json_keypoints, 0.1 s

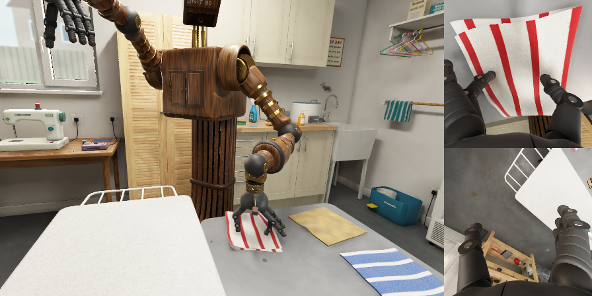R 675 14 1335, 0 0 -100, 0 100 0, 126, tips 0 -75 145, 23 74 147, 0 74 147, -23 74 147. L 368 444 758, 0 2 -100, 31 -95 -1, 79, tips 0 49 145, 23 -102 129, 0 -47 146, -23 -103 129. Camera 1037 668 1220, -86 -45 -24, -47 88 3
{"right": {"points": [675.0, 14.1, 1454.6, 674.9, -59.0, 1334.6, 674.9, 87.1, 1334.6], "thumb": [0.0, -75.3, 145.1], "index": [23.0, 73.6, 146.7], "middle": [0.0, 73.6, 146.7], "ring": [-23.0, 73.6, 146.7]}, "left": {"points": [368.2, 442.2, 878.0, 383.3, 397.0, 757.3, 352.8, 491.1, 758.8], "thumb": [0.0, 49.4, 144.7], "index": [23.0, -102.3, 129.1], "middle": [0.0, -47.2, 146.3], "ring": [-23.0, -102.6, 129.0]}}

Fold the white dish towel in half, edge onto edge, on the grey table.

{"right": {"points": [675.6, 14.3, 1454.4, 675.5, -58.8, 1334.4, 675.6, 87.3, 1334.4]}, "left": {"points": [359.8, 435.8, 874.6, 381.4, 392.4, 753.9, 337.4, 482.9, 755.4], "thumb": [0.0, 51.4, 145.7], "index": [23.0, -102.7, 128.6], "middle": [0.0, -47.0, 146.8], "ring": [-23.0, -102.3, 129.1]}}
